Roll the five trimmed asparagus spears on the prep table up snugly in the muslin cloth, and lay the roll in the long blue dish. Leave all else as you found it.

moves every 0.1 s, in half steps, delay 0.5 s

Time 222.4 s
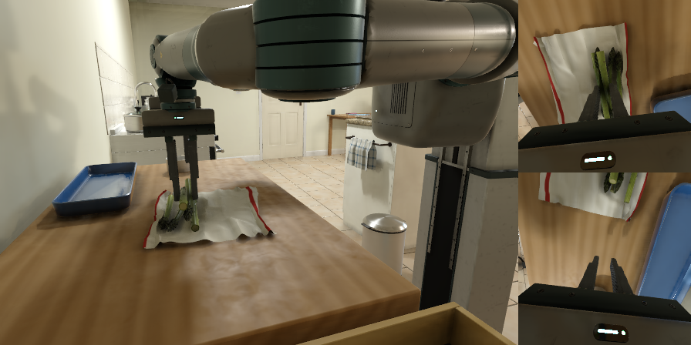C514 R445545458500600501404500471028e487482531 L462550398501600500402501480023e511488329

L532496509500496500500
L531500508
L528504509
L526510508
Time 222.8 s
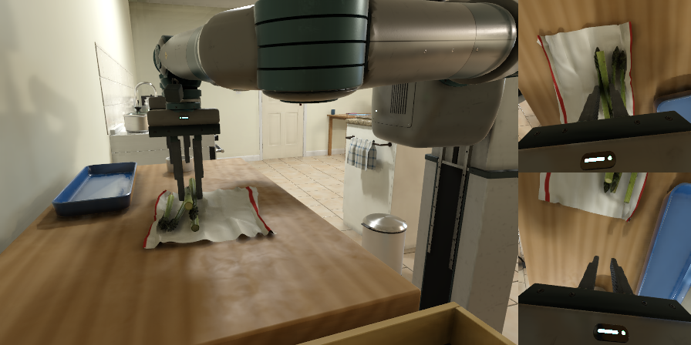C514 R445545458500600501404500471028e487482531 L464551398501600500402500479023e512488329

L522514507
L517514504
L512512503
L509508501
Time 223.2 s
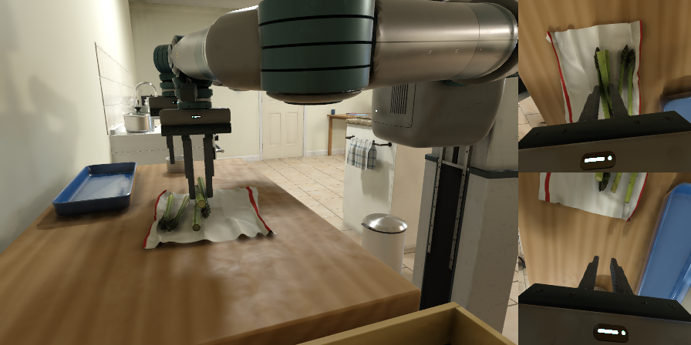C514 R445545458500600501404500471028e487482531 L469550400500600500403500477023e513489328

hold
hold
hold
hold
